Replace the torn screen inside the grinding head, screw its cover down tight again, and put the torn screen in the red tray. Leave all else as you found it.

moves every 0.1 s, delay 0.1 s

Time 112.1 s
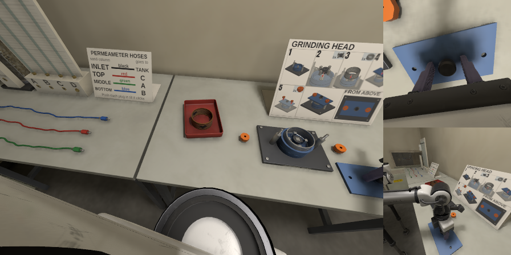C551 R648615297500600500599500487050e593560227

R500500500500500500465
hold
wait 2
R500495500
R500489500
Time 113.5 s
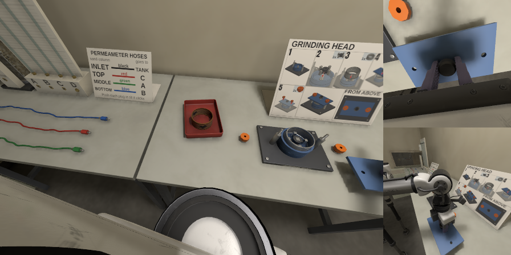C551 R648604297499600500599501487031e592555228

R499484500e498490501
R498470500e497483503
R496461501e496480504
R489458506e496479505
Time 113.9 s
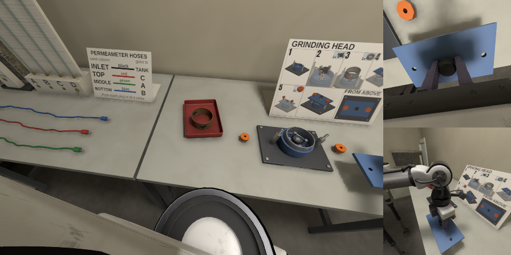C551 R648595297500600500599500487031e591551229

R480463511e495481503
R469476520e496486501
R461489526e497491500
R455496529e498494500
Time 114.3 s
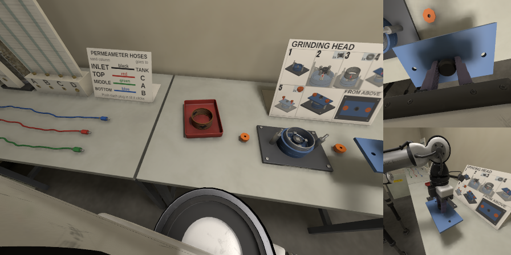C551 R638583303500600500599500487031e590544230

R452498528e498494502
R450499528e499494504
R450500528e500494507
R451498529500499500500e500492511
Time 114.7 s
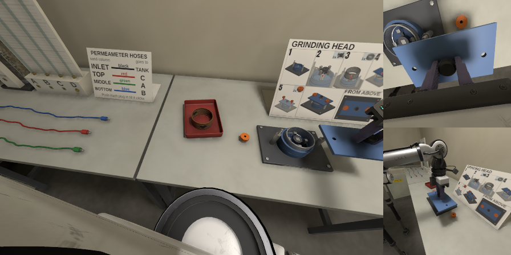C551 R617583314500600500599500487031e589541231

R453497529e500491515
R457496527e501493517
R462498523e501494516
R474505516
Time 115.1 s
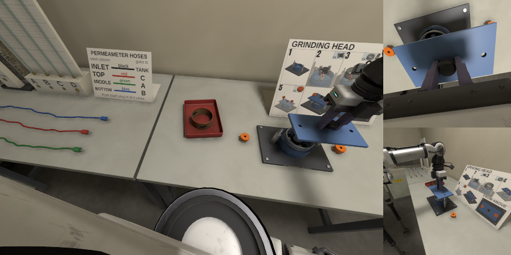C551 R598582325500600500599500488031e589538236

R486512509
R495515503
R498513501
R499507500
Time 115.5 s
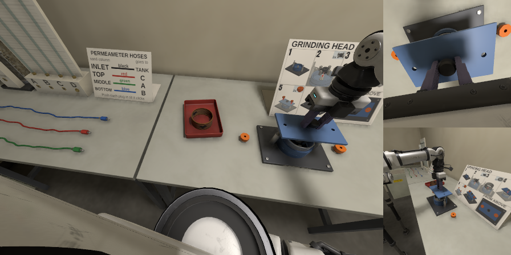C551 R592587329500600500599500488031e590539240

R500502500
hold
hold
R501500499
R502501499
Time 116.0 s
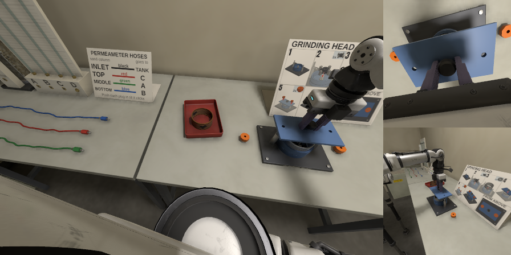C551 R592589329500600500599500488031e591540240

R502503499
R501504499
R501504499
R501503500
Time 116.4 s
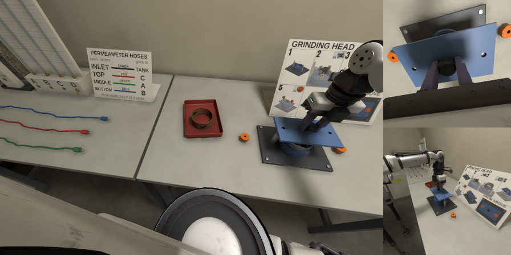C551 R593591328500600500599500488031e591541239

R500502500
hold
hold
R500498500
Re499497499
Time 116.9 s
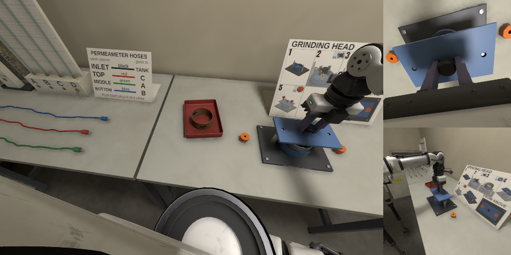C551 R593592328500600500599500488031e591542239

R500501500
R500505499
R500508499
R500509499
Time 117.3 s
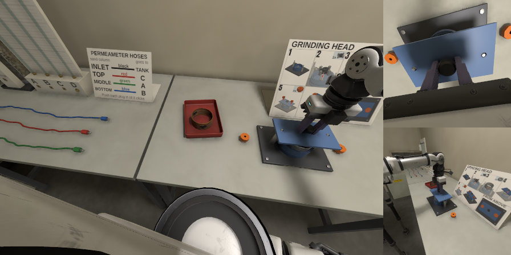C551 R593594328500600500599500488031e591542239

R500508499
R500506499
R500503500
hold
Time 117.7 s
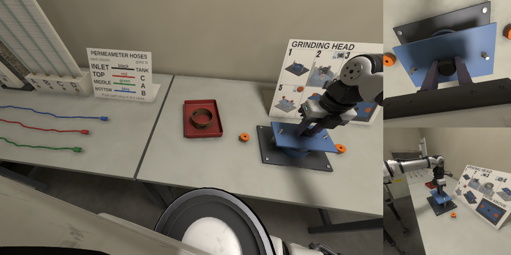C551 R593597328500600500599500488031e592544239

hold
R500501500500500500519
hold
hold
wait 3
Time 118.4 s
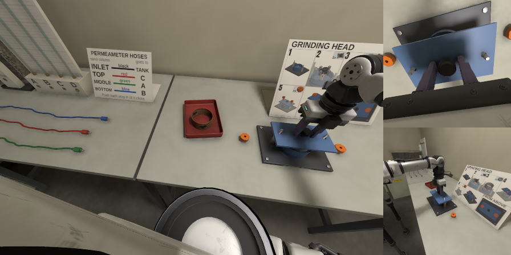C551 R593598328500600500599500488050e592545239

hold
hold
R500494500e498494500
R500487500500499500500e497491500
R501477500500493500500e497490501
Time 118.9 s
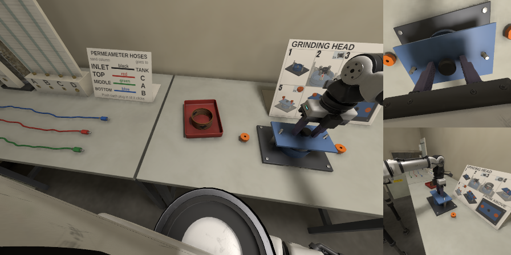C551 R593596328500600500599500488050e592544239

R503472500500485500500
R511478499500478500500
R522489498500471500500
R536497498500460500500e505514504
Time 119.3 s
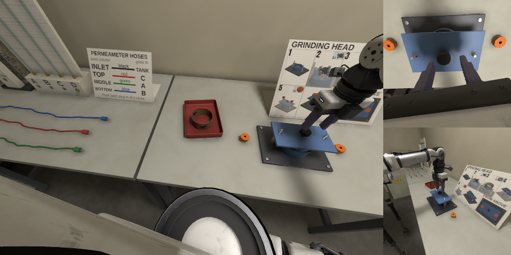C551 R597587328500600500599500513050e591542239

R545500497500451500500e505514507
R549500497500446500500e505514509
R550500497500445499500e505512512
R549502497500444499500e504510513
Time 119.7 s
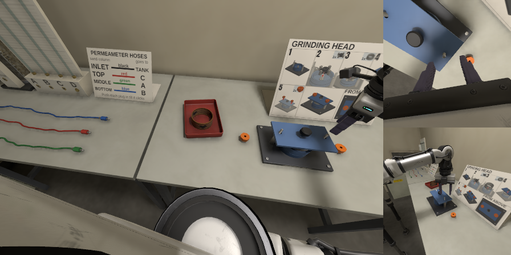C551 R616586328499600500567501575050e593547242

R547506497500445499500e503507514
R538518497500446499500e502503510
R528530497500448499500e502509503
R516539498501450499500e504517499
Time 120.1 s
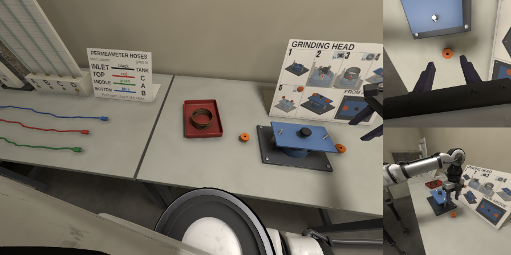C551 R633591327499600499494500600050e594551248

R507542500501453499500e504524495
R502534500500464499500e503520496
R501521501500477499500e502512499
R501509501500489500500
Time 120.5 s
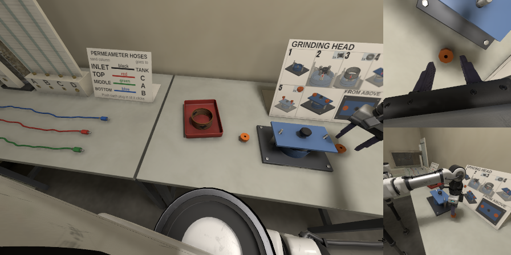C551 R636606327500600499439500579050e596559247

hold
R500500500
hold
R500500500
R500503499
R500508498
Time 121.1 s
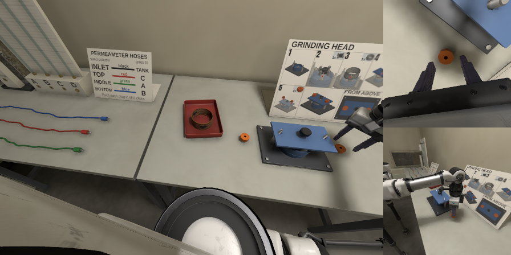C551 R637608327500600499434500575050e596560247

R500514498
R499518499
R499517499
R500512498
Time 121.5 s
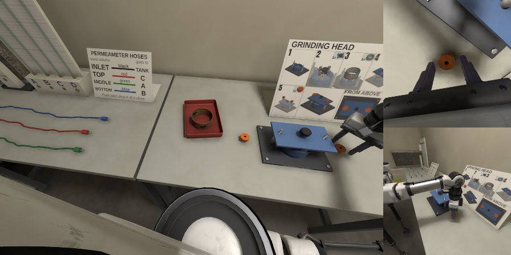C551 R636614327500600499434500575050e596563246

R501506498
R500503499
hold
R500500500500500500460
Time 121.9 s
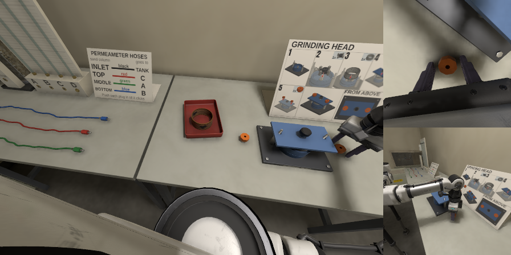C551 R636616326500600499434500576050e596565245

R500499500500500500460
R500499500500500500460
hold
hold
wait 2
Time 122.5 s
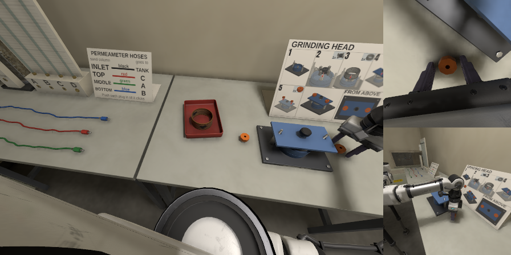C551 R636616326500600499435500576050e596565245

R500500500500500500460
R500500500500500500467
hold
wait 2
R501496500
